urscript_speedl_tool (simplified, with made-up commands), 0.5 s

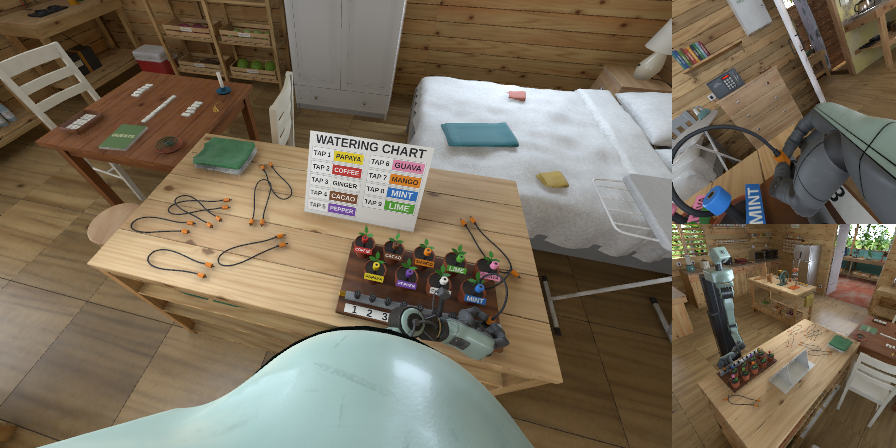R 419 742 237, 74 42 53, 58 -1 -81, 1, tips 24 41 128, 25 69 131, 8 54 76, -13 52 67. Base. Camera 1628, 0 79 61, 100 0 0

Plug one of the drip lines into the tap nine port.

speedl(in_tool([-0.005, 0.000, 0.004, 0.00, 0.00, 0.00]), a=5)
rq_move(255)
set_thumb([0.000, 0.000, 0.000])
set_index([0.000, 0.000, 0.000])
set_middle([0.000, 0.000, 0.000])
set_ring([0.000, 0.000, 0.000])
set_base([0.000, 0.000, 0.000])
